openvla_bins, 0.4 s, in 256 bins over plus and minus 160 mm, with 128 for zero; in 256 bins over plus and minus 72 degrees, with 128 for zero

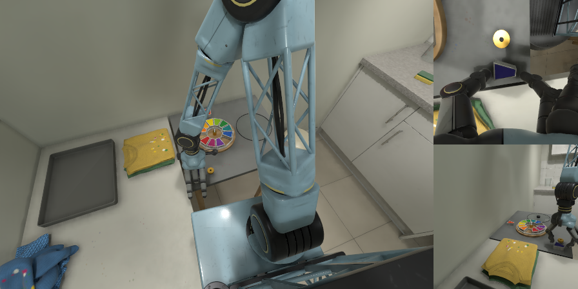R -96 124 858, 0 59 81, 11 80 -59, 60, tips 0 -43 176, 30 125 157, 0 40 178, -30 122 159. Camera 824, 0 -56 -83

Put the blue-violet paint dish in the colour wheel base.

129 133 135 128 128 128 102 128 128 128 128 128 128 128 128 128 128 128 128
